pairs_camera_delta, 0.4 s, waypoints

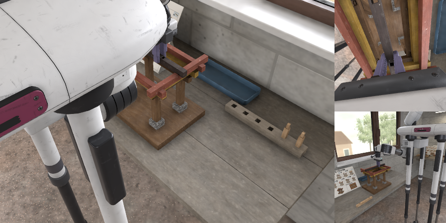R -24 -178 1073, 0 70 72, 72 -50 48, 17. Base. Camera 925, -1 -70 -72

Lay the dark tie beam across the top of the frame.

position x=+1 y=+4 z=+4 rotation rx=-0.2 ry=+0.0 rz=-0.3 grip=+15 | base forward=+0 left=+0 turn_left=+0.0
